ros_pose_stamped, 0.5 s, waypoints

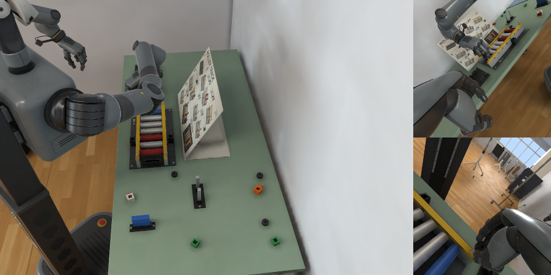R 491 120 880, -1 0 -100, -86 52 1, 17, tips 16 30 123, 25 62 124, 6 65 124, -14 43 56. L 408 418 953, 1 -1 -100, -50 86 -1, 14, tips 17 -25 124, 25 -67 125, 6 -44 75, -13 -41 66. Base. Camera -231 -931 1932, 52 46 -72, 67 -74 1
right_pose: {position: {x: 0.4915, y: 0.1200, z: 0.8804}, orientation: {x: 0.491, y: -0.871, z: 0.000, w: 0.005}}
right_gripper: {position: 0.0171}
right_thumb: {thumb_x: 0.0164, thumb_y: 0.0299, thumb_z: 0.1227}
right_index: {index_x: 0.0249, index_y: 0.0623, index_z: 0.1242}
right_middle: {middle_x: 0.0056, middle_y: 0.0646, middle_z: 0.1241}
right_ring: {ring_x: -0.0136, ring_y: 0.0429, ring_z: 0.0563}
left_pose: {position: {x: 0.4080, y: 0.4177, z: 0.9528}, orientation: {x: -0.261, y: 0.965, z: -0.004, w: 0.003}}
left_gripper: {position: 0.0137}
left_thumb: {thumb_x: 0.0168, thumb_y: -0.0255, thumb_z: 0.1238}
left_index: {index_x: 0.0254, index_y: -0.0674, index_z: 0.1251}
left_middle: {middle_x: 0.0056, middle_y: -0.0440, middle_z: 0.0745}
left_ring: {ring_x: -0.0132, ring_y: -0.0407, ring_z: 0.0660}
base: {forward: 0.0000, left: 0.0000, turn_left: 0.000}

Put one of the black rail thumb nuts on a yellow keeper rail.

right_pose: {position: {x: 0.4920, y: 0.1191, z: 0.8757}, orientation: {x: 0.489, y: -0.872, z: -0.002, w: 0.002}}
right_gripper: {position: 0.0022}
right_thumb: {thumb_x: 0.0183, thumb_y: 0.0409, thumb_z: 0.1202}
right_index: {index_x: 0.0249, index_y: 0.0584, index_z: 0.1232}
right_middle: {middle_x: 0.0056, middle_y: 0.0577, middle_z: 0.1223}
right_ring: {ring_x: -0.0135, ring_y: 0.0429, ring_z: 0.0563}
left_pose: {position: {x: 0.4081, y: 0.4167, z: 0.9527}, orientation: {x: -0.258, y: 0.966, z: -0.002, w: 0.001}}
left_gripper: {position: 0.0142}
left_thumb: {thumb_x: 0.0167, thumb_y: -0.0251, thumb_z: 0.1241}
left_index: {index_x: 0.0251, index_y: -0.0666, index_z: 0.1250}
left_middle: {middle_x: 0.0056, middle_y: -0.0440, middle_z: 0.0746}
left_ring: {ring_x: -0.0133, ring_y: -0.0407, ring_z: 0.0662}
